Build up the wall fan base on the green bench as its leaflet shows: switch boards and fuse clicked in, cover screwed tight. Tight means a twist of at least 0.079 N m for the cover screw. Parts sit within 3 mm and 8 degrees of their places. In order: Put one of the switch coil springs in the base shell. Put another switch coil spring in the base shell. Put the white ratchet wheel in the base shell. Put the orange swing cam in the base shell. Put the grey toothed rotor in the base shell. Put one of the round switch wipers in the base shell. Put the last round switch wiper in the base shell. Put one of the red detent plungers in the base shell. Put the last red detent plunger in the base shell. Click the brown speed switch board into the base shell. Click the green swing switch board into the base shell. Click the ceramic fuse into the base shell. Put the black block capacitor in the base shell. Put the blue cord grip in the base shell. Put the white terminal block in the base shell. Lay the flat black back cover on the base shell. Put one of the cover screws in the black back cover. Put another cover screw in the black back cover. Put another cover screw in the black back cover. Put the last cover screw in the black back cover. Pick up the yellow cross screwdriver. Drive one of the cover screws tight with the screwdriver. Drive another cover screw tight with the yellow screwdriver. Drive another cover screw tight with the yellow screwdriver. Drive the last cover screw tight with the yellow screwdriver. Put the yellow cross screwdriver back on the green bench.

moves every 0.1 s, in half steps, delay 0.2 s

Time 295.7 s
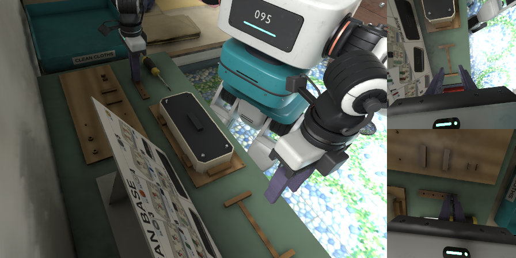C548 R462645436500600501453500588008e457575511 L555611310500600500587500549045e628559314

R500436500
R507428495
R531444478e481488467 Le500500500
R557468460
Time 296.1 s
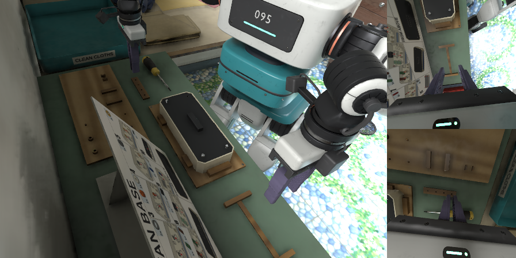C548 R462634436500600500453500588008e457574511 L555611310500600500587500549045e628559314

R576486449
R587496443
R590498440
R590498440e477492384
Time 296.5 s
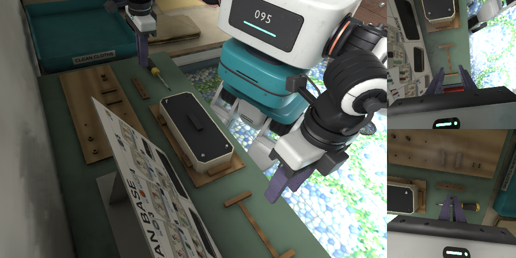C548 R473625429500600501453499588008e451572499 L555611310500600500587500549045e628559314

R589500442e486488383
R586502445e496492383
R576502449e504494394
R565504454
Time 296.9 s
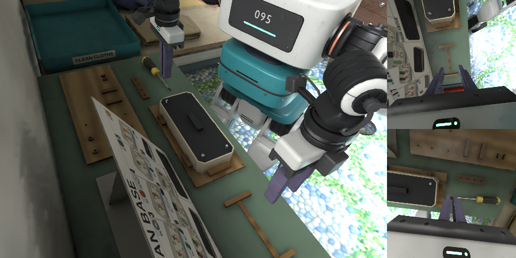C548 R493625416499600501453499588008e446571473 L555611310500600500587499549045e627559314

R549512466
R536522477
R519524489
R506520498
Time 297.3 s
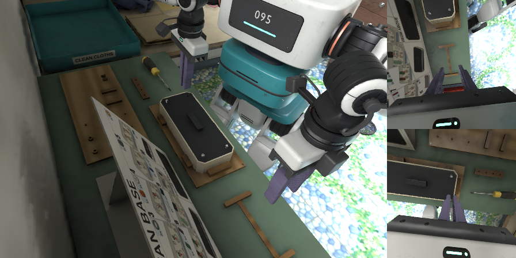C548 R508626406500600501453499588008e448570451 L555611310500600500587499549045e627559314

hold
R498502501
hold
hold
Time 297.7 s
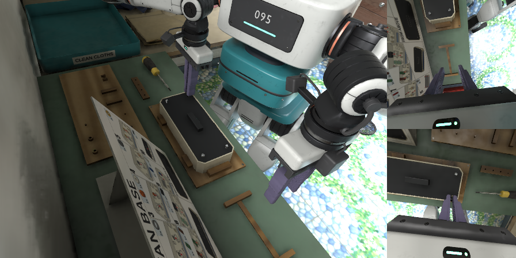C548 R510630405500600501453499588008e449572449 L555611310500600500587500549045e627559314

R498502501
R498504501
R498504501
R498504501
hold
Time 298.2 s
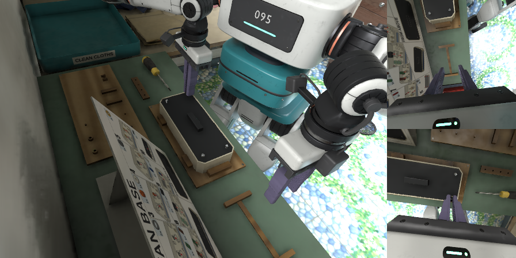C548 R510631405500600501453500588008e449573449 L555611310500600500587500549045e628559314

hold
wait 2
R501500502
hold
R498502501
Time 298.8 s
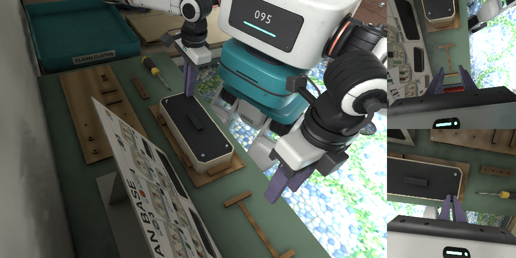C548 R510631405500600501453499588008e448573449 L555611310500600500587500549045e628559314

hold
R500502500
R500504500
R500504500
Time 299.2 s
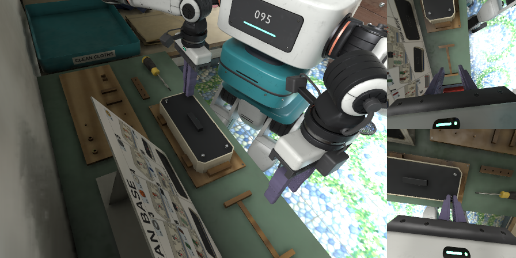C548 R509632405500600501453500588008e448573450 L555611310500600500587500549045e628559314

R500504500
R502504499
R500500500
R500500500
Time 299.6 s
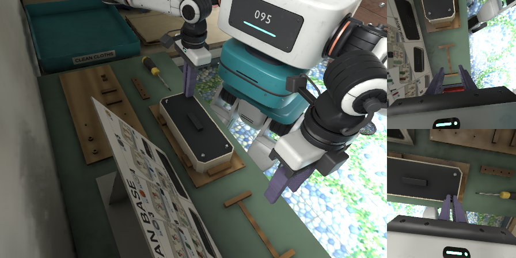C548 R509632405500600501453500588008e448573450 L555611310500600500587500549045e628559314

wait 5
R502500499
R502498499
R502498499
hold
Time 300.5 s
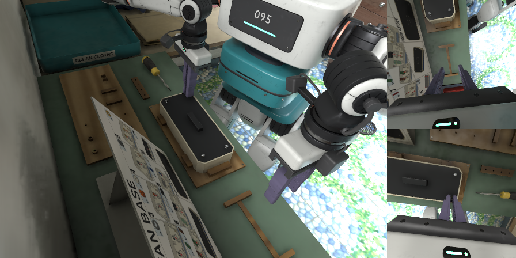C548 R510632405500600501453500588008e448573450 L555611310500600500587500549045e628559314

hold
R501502502
R501504502
R500504500
R500504500
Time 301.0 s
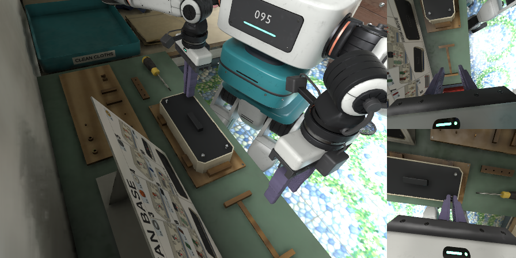C548 R510632405500600501453500588008e449573449 L555611310500600500587500549045e628559314

hold
R500504500
hold
R500502500
